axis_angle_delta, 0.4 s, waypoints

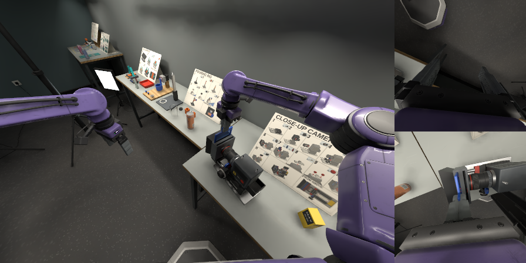R 559 -147 1122, 0 0 -100, -87 -50 0, 4. L 481 300 1110, 0 0 -100, 50 87 0, 94. Base. Camera 132 -4 1536, 70 -3 -71, -4 -100 0

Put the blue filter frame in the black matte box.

right position: 0.0 0.0 -4.5; rotation: 0.35 -0.92 -0.18 0.1; gripper: 0.0
left position: 0.0 0.0 0.0; gripper: 9.4
